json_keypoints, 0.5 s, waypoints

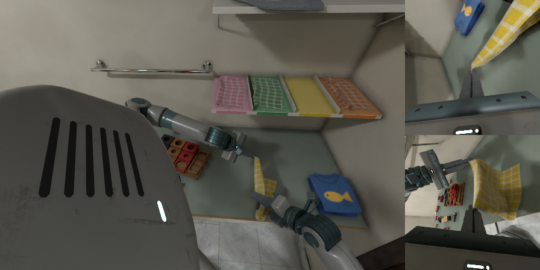R 471 -54 151, 31 76 -57, 10 -62 -77, 2. L 660 45 138, 57 -44 -69, -78 -3 -63, 2. Base. Camera 83 -110 834, 56 44 -71, 59 -80 -3
{"right": {"points": [434.3, -144.9, 219.9, 470.2, -47.0, 159.7, 472.4, -60.7, 142.6]}, "left": {"points": [591.3, 98.7, 221.3, 651.2, 45.1, 131.6, 668.3, 45.7, 145.3]}, "base": [0.0, 0.0, 0.000]}

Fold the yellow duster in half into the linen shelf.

{"right": {"points": [415.2, -103.3, 175.4, 451.6, -5.7, 114.8, 453.9, -20.2, 97.2]}, "left": {"points": [574.3, 142.4, 180.3, 632.8, 86.9, 90.8, 648.5, 87.0, 103.3]}, "base": [0.0, 0.0, 0.001]}
